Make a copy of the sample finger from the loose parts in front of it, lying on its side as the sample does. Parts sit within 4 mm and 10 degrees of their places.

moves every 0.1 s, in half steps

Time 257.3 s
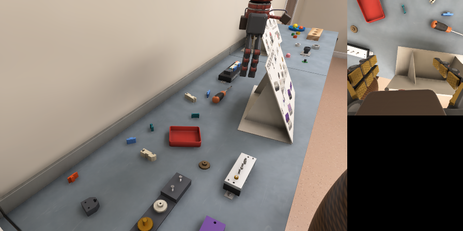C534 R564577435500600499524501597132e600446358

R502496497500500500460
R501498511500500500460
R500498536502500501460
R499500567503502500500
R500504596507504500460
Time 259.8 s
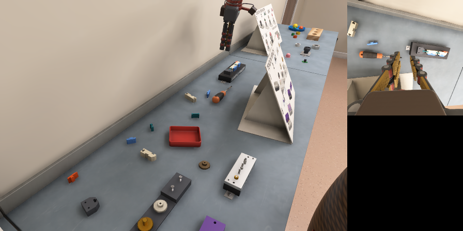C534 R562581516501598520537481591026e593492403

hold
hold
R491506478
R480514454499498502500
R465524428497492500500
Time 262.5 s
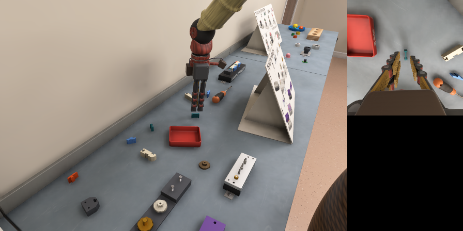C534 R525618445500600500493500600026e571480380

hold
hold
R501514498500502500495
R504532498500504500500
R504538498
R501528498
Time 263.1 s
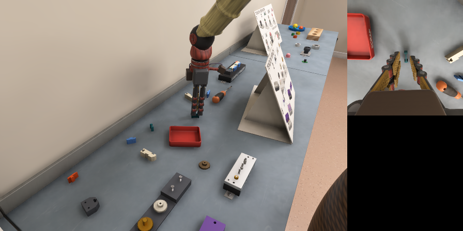C534 R525624445501600499494501600024e570483382

R501514498502500501500
hold
hold
hold
hold
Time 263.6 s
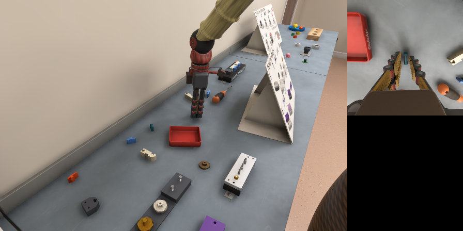C534 R525627445500600500494500600021e570485382

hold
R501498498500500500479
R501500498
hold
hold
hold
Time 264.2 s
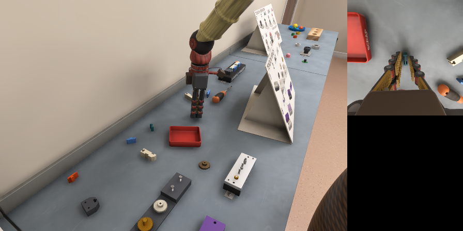C534 R525627445500600500494500600015e570485383

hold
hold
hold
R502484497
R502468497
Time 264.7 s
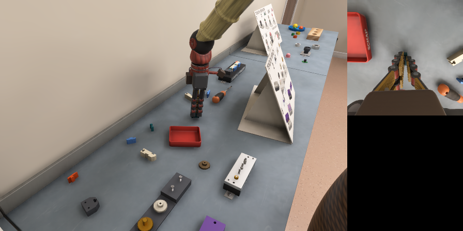C534 R525626445500600500494500600006e570484382

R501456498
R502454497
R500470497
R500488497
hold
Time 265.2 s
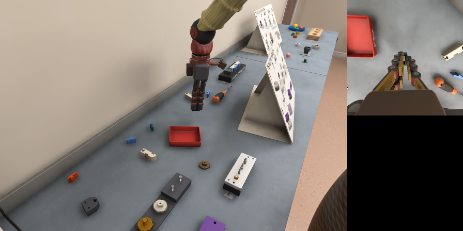C534 R525619445500600500494500600007e571480380

hold
R501474496502502501500
R495452486502506501500
R473444456500518500500
R452452425500534500500
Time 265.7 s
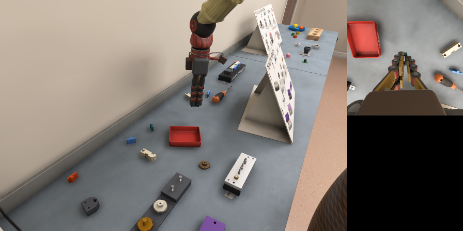C534 R524613443500600500498500600006e572474376

R435470404500556500500
R428486397500572500500
R428496394497578500500
R428496394499580502500
R428496394499582502500
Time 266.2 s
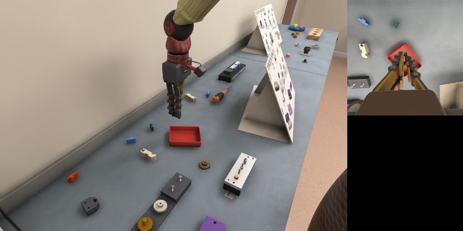C534 R505608417501600501555498583006e563469360

R429496392499582502500
R427496391499582502500
R427496391499582502500
R426498393497582500500
R428498394497582500500
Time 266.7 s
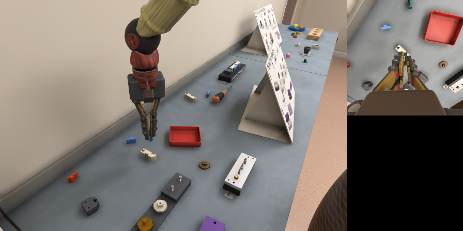C534 R483608385502600501599497513006e552469346

R428496394499582502500
R428496394499582502500
R428498394498582503500
R429506395498576503500
R437518408497560500500
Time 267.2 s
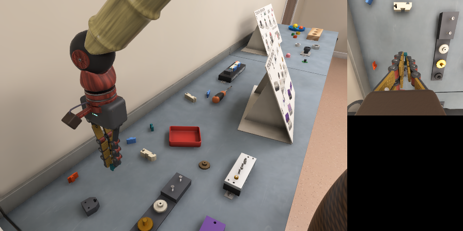C534 R463608356502600499581498441006e541474332

R449532425497542500500
R470538454498522503500
R488534483499508504500
R501524498
R505516504
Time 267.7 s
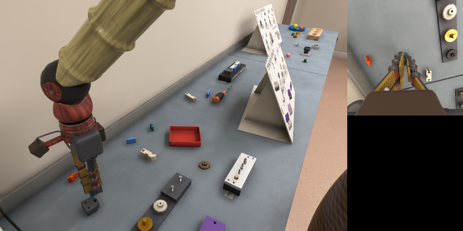C534 R454617344502600498567497426006e534482327

R503508502500500500500
hold
hold
hold
hold
hold
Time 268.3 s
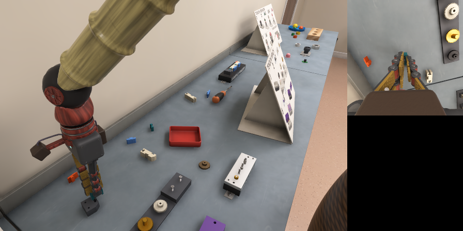C534 R454619344502600498567497426006e534483327

R505496504
R504496505
hold
hold
hold
R505502504500502500500
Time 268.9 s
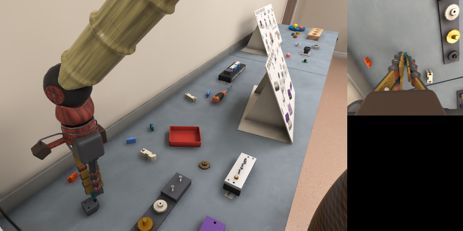C534 R455619345502600498567497426006e534483328

R506506505500504500500
R506506505
R504504505500502500500
R502504504
R502502501
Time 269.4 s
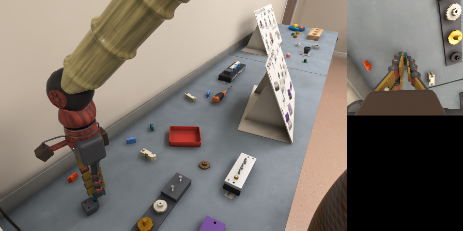C534 R455622346502600498565497424006e533485328

R502500501
hold
hold
hold
R504504501
R503510500
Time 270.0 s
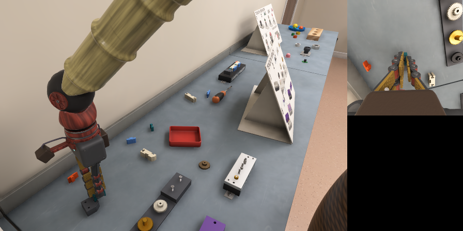C534 R455623346502600498565497424006e533485328

R502508501
hold
hold
R504496501
hold
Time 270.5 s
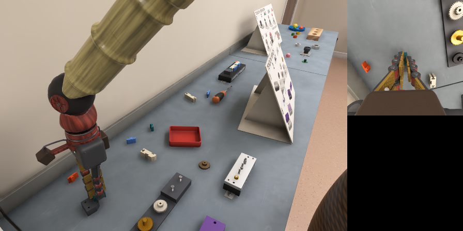C534 R455624346502600498565497424006e533486328

hold
R502500501
R502504501499500502510
R503504500499500502506
R504500501
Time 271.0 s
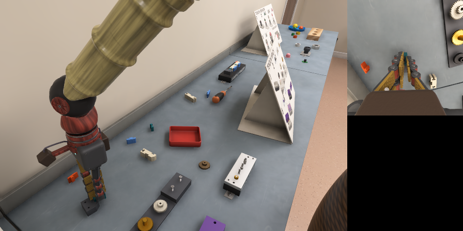C534 R455625345502600498565497424006e532487328

hold
hold
hold
R502494501
R502484501
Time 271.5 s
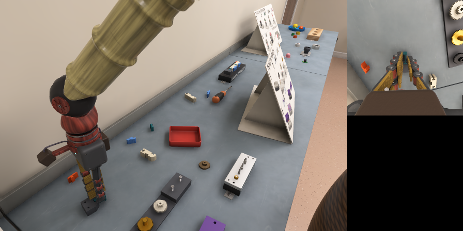C534 R455625346502600498565497424012e532486329

R504476501
R509480495502500501500
R514492488505500504500
R513508490
R505514496
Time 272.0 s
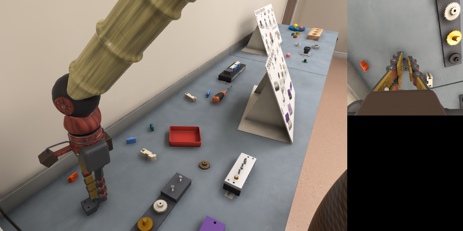C534 R457623344500600500565500424012e534483327

R502516501
R500510503
hold
hold
R506480499500500500524
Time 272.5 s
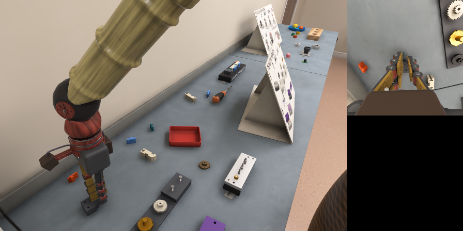C534 R457625344500600500565500424012e533485327

R506456505
R515434527500496500500
R530432556500490500500
R544450587500480500500
R554474610500470500500
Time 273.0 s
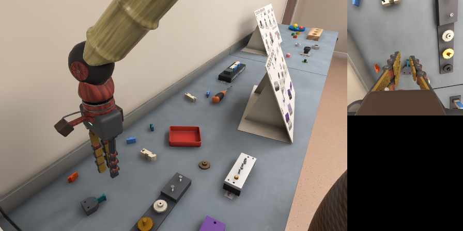C534 R464611358499600500574501432028e541475332

R559490621500462497500
R557496622501458498500
R560498619501458498500
R561498618501458498500
R560496619503458500500
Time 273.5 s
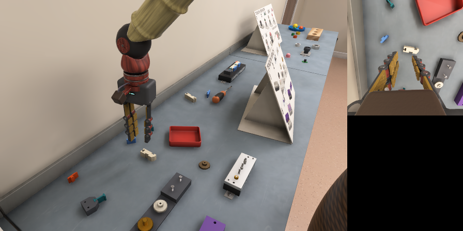C534 R478611388500600499592500462036e549474348

R560496619503458500500
R558496618503456500500
R558496618501456498500
R559498616501458498500
R557496617503458500500
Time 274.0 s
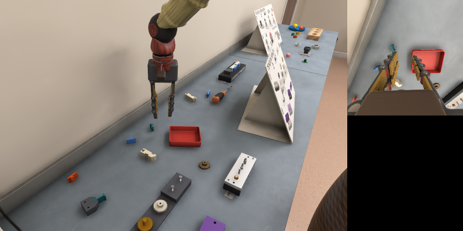C534 R495611424500600499600500506036e557478366

R557496617503458500500
R558496615503458500500
R561496615503456500500
R559494616503456500500
R558498615503458500500
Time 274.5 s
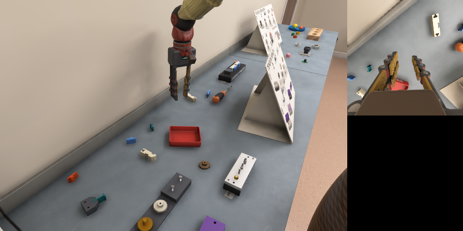C534 R509611454500600499591501542036e565487383

R556500614503462500500
R556508608503470500500
R551518597503480500500
R534532564503490500500
R517538531503496500500
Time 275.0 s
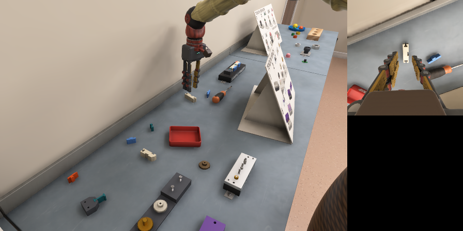C534 R523617482500600499578501563036e571504398

R505524506
hold
hold
hold
hold
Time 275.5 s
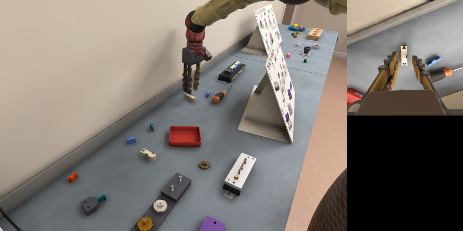C534 R523619482500600500578500563036e571507399

hold
R501496496
R499496492
hold
hold
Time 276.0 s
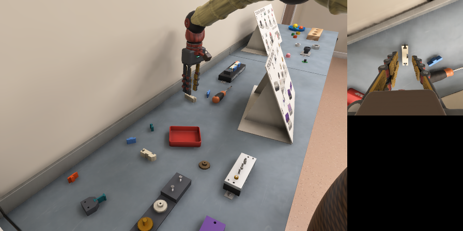C534 R522620482500600500578500563036e571507398

R501494498
hold
R502500497500500500496
R502512497500502500500
R502522497500504500500
R501524496
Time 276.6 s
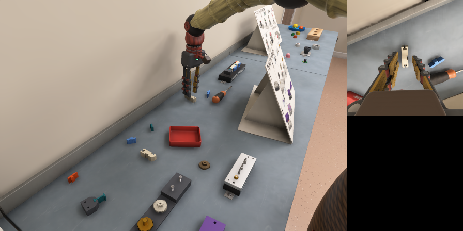C534 R522623482500600500579500562036e571509399

R501522496
R502516497
R502512497502500501468
R502506497
R502502497
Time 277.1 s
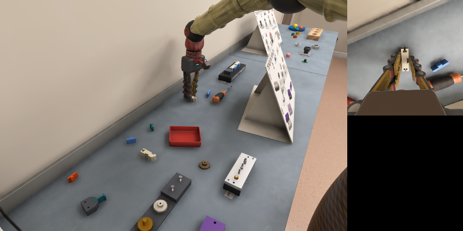C534 R522628482500600500579500562018e570512399

hold
hold
hold
R502484497
R502470497
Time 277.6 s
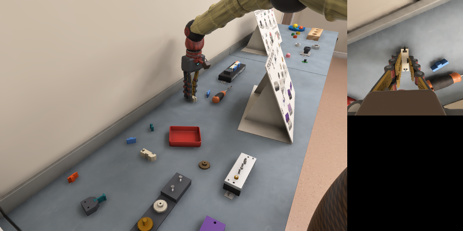C534 R522627482500600500579500562018e570511399

R502456497
R502454497
R502468497
hold
hold
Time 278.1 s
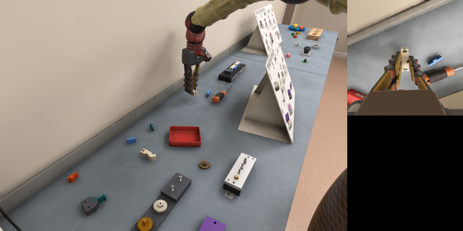C534 R523620482500600500579500562018e571506398

hold
hold
hold
R501492496
R502492494
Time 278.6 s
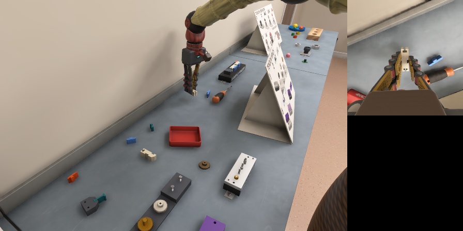C534 R522620482500600500579500562018e571506398

hold
R502496497
hold
hold
R500472493500502500500
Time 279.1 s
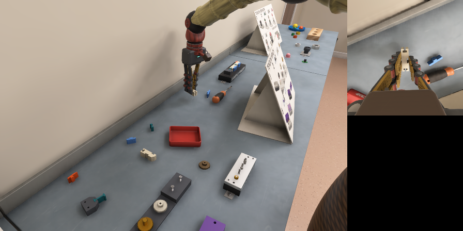C534 R523620482500600500579500562018e571506398

R496450482500504500500
R481442450500510500500
R464454412500518500500
R451470389500528500500
R447484381498538499500
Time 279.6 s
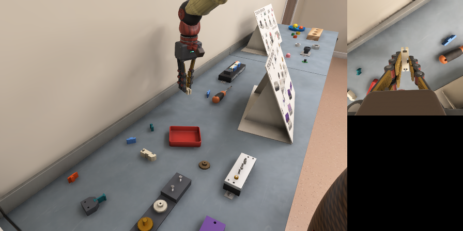C534 R514608462500600501589500546018e569489387

R447496379497544500500
R447496381497544500500
R449496380497544500500
R448496377497546500500
R447496376499546502500
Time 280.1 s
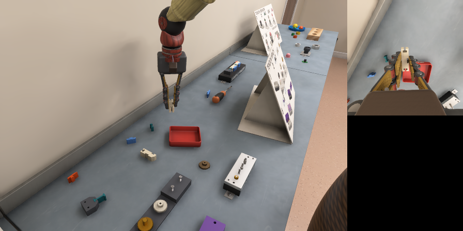C534 R499609429500600501600500505018e561478370

R447496379499544502500
R447494379499544502500
R448496377497544500500
R447496379497546500500
R447496379499546502500
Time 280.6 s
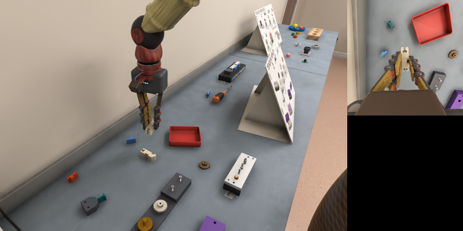C534 R486608399501600501594500467018e554473353

R447496379499544502500
R448498377499544502500
R447498379498544503500
R447502381498542503500
R453514393497532500500
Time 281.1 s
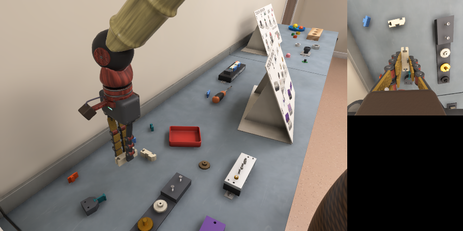C534 R471609366500600501573501432018e547472336

R461528410497522500500
R475536443499512502500
R491536475
R498526496
R503518502499502502500
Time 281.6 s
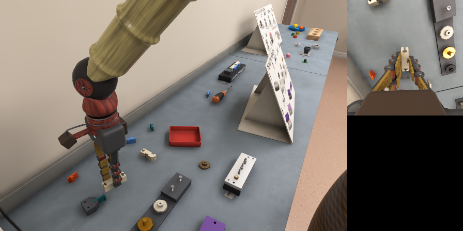C534 R464619352500600500565500424018e540478331

R503508502
hold
hold
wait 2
R503498502
R504498505
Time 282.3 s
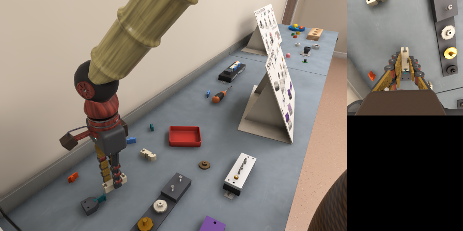C534 R465620353500600500565500424018e540479331

R502498504
hold
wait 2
R501498498
R497500498
R494500495
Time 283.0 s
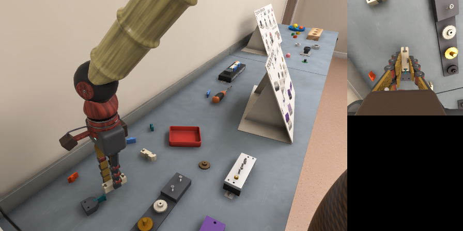C534 R464620353500600500565500424018e539479331

R495500494
R498500496
R498500499
R500502500
R502506501
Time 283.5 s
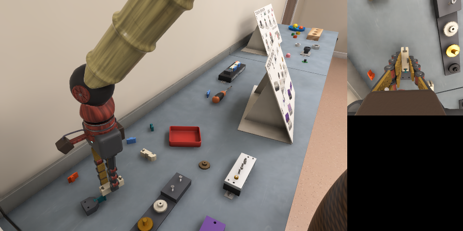C534 R463621351500600500565500424018e538481330

R502512501
R502516501
R504510501
hold
hold
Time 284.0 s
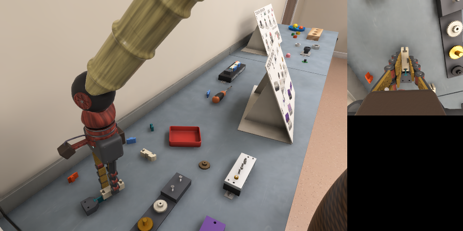C534 R463625351500600500565500424018e537482331

hold
R502504501
R500512500
R502514501
R502512501499500502511
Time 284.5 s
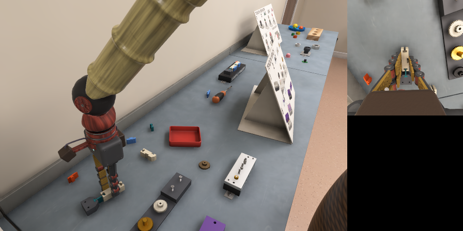C534 R463627351500600500565500424018e536484331

hold
hold
Re482506504
hold
hold
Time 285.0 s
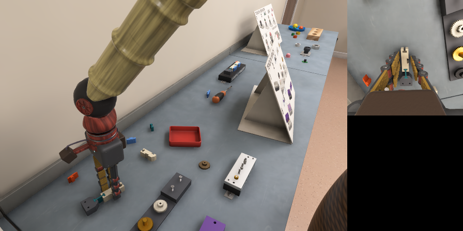C534 R462628352500600500565500424029e535484332

hold
hold
R502478501
R503458502
R504440505500498500500
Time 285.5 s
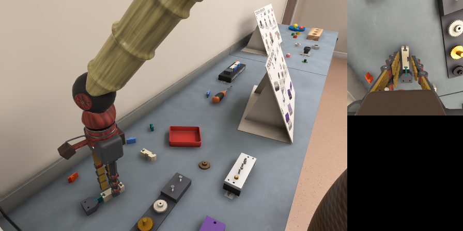C534 R462624352499600500565500424029e537481331

R508434516501492498500
R517438553500476500500
R529454590500460500500
R535474615500450500500
R536488621501444498500
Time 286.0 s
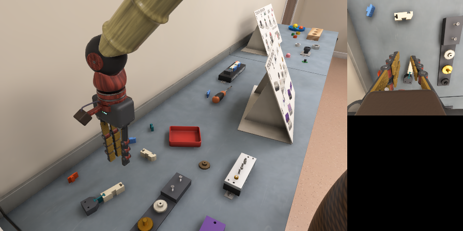C534 R467612365499600500580501440029e544474339

R536496621501442498500
R537496619501442498500
R537496619501442498500
R537496619503444500500
R537502616503444500500
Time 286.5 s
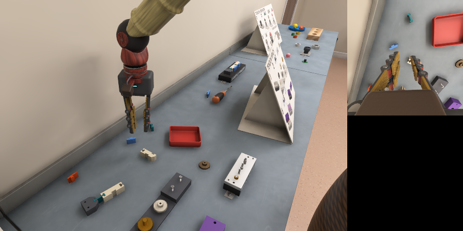C534 R476611399500600499600500490029e549479356

R536508611503446500500
R529520590502462501500
R521530564502478501500
R511530531503490500500
R502522507
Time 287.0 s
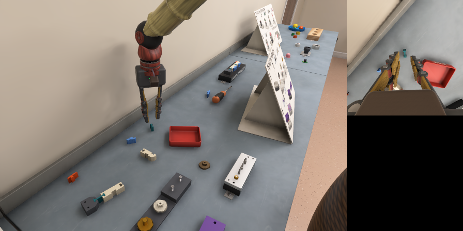C534 R483617424500600499597501526029e550488369

R501510496
hold
hold
hold
R501496498
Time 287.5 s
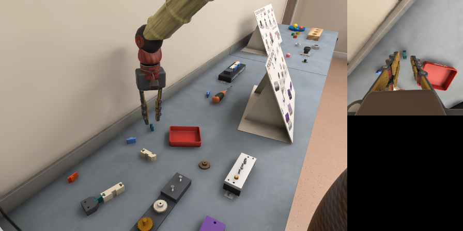C534 R483620424500600500597500526029e550489369

hold
R501496496
R499496494
hold
hold
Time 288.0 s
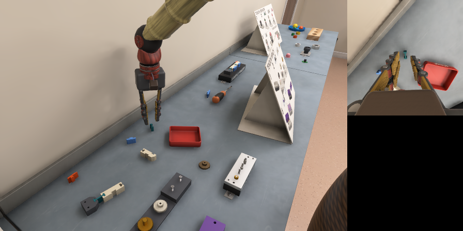C534 R483620424500600500597500526029e550489369

R502496497
hold
R501504498500498500495
R503518500500494500500
R503530500500494500500
R501530498
R501520498
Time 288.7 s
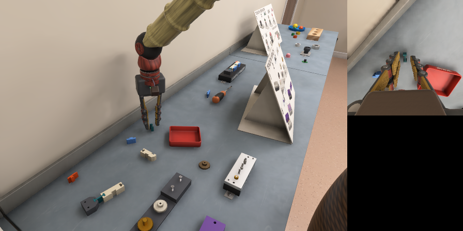C534 R483625424500600499596500529028e548493370

R501506498502498501475
R502500497
hold
hold
hold
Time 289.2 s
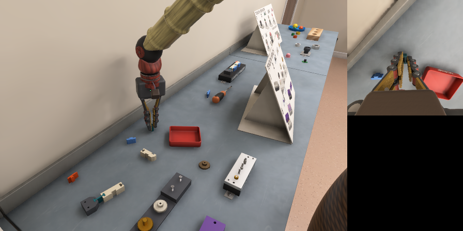C534 R483627424500600500595500530009e548494370

R501484498
R501468498
R501456498
R502454497
R502470497
